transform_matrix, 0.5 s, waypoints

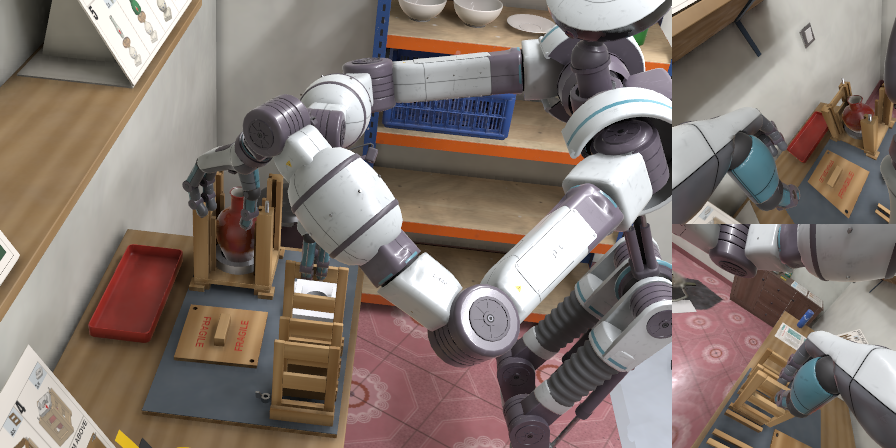R 613 326 273, 0 0 -100, 6 100 0, 3, tips 22 45 153, 29 69 154, 6 69 154. L 783 321 378, 0 0 -100, -87 50 0, 63, tips 22 -16 153, 30 -99 154, 6 -100 155. Base. Camera 603 1638 1259, -1 -83 -56, -100 -4 7
right matrix: -0.998 0.061 -0.004 0.613 0.061 0.998 0.002 0.326 0.004 0.001 -1.000 0.273; gripper: 0.003; thumb: 0.022 0.045 0.153; index: 0.029 0.069 0.154; middle: 0.006 0.069 0.154
left matrix: -0.497 -0.867 -0.002 0.783 -0.867 0.497 -0.003 0.321 0.003 0.000 -1.000 0.378; gripper: 0.063; thumb: 0.022 -0.016 0.153; index: 0.030 -0.099 0.154; middle: 0.006 -0.100 0.155
base: 0.000 0.000 0.000

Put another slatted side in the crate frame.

right matrix: -0.998 0.055 -0.007 0.675 0.055 0.998 0.012 0.195 0.008 0.011 -1.000 0.392; gripper: 0.000; thumb: 0.023 0.059 0.149; index: 0.030 0.060 0.151; middle: 0.007 0.065 0.152
left matrix: -0.497 -0.868 -0.002 0.783 -0.868 0.497 -0.002 0.321 0.003 0.000 -1.000 0.378
